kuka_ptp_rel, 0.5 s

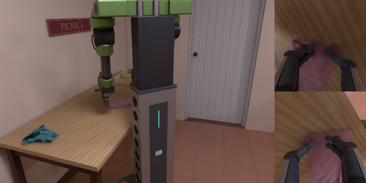R joints -7 10 84 -4 -73 -171, 526 -168 24, -31 0 -95, -95 4 31, 27, tips 0 -22 145, 12 21 146, -12 21 147. L joints -12 14 80 -8 -73 -163, 539 131 23, -31 0 -95, 95 8 -31, 24, tips 0 20 145, 12 -21 147, -12 -21 147. Torso joints 708. Base. Camera -1133 547 726, 86 -37 -34, -41 -91 -3

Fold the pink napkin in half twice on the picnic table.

R: PTP_REL {A1 -0.09, A2 -0.18, A3 1.24, A4 -0.33, A5 -0.86, A6 0.54}
R: GRIP(28.7)
L: PTP_REL {A1 0.01, A2 0.05, A3 0.05, A4 0.01, A5 -0.11, A6 -0.03}
L: GRIP(33.0)
L: SET_thumb({thumb_x 0.0, thumb_y 3.0, thumb_z 0.2})
